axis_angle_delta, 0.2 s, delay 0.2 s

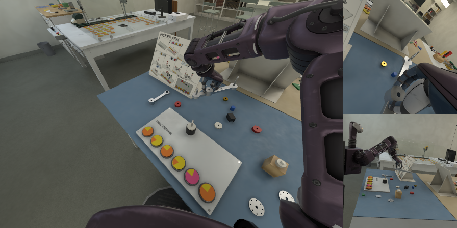R 565 -74 182, 1 -1 -100, 48 -88 2, 26, tips 13 20 104, 20 58 105, 4 60 105, -8 35 47, -18 35 43. Base. Camera 127 13 512, 62 12 -78, 19 -98 0

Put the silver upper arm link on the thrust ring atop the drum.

position: -6.2 2.5 -1.6; rotation: -0.07 0.00 -1.00 10.0; gripper: 1.2; thumb: 0.3 2.8 -1.0; index: -0.2 -1.6 -0.5; middle: 0.0 -1.5 -0.6; ring: 0.0 0.0 0.0; little: 0.0 0.0 0.0
